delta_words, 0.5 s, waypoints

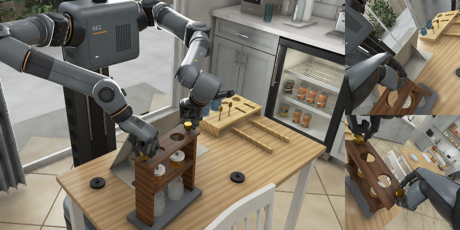R -63 629 831, -1 100 0, 96 1 -29, 13, tips 17 25 123, 25 64 125, 6 45 64, -14 43 56. L 93 634 1011, 2 100 -2, 40 -2 -92, 0, tips 17 -41 122, 24 -54 122, 6 -45 65, -13 -42 58. Base. Camera 937, 2 51 86, 100 -3 0

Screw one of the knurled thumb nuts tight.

R right 0 close 13t503516496i499486495m500500500r500500500 L left 1 away 1 tipaway 0 open 20t499520502i501482503m500500509r500502508 B500500500
